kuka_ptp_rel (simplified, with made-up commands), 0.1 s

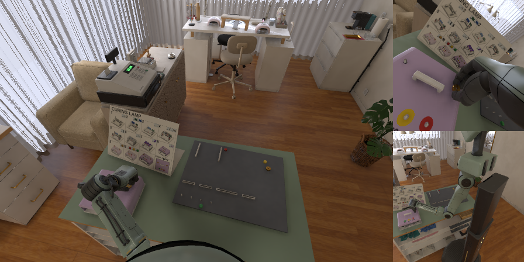R joints -35 13 94 -33 -86 56, 591 227 110, 3 -1 -100, 90 -42 3, 16, tips 19 39 148, 31 74 150, 8 73 150, -13 51 67. Torso joints 769. Base. Camera 109 -13 921, 69 -11 -72, -16 -99 0

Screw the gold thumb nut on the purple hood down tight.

PTP_REL {A1 -0.83, A2 2.71, A3 -4.06, A4 -2.00, A5 -4.59, A6 8.57}
GRIP(0.7)
SET_thumb({thumb_x 0.0, thumb_y 1.0, thumb_z 0.0})
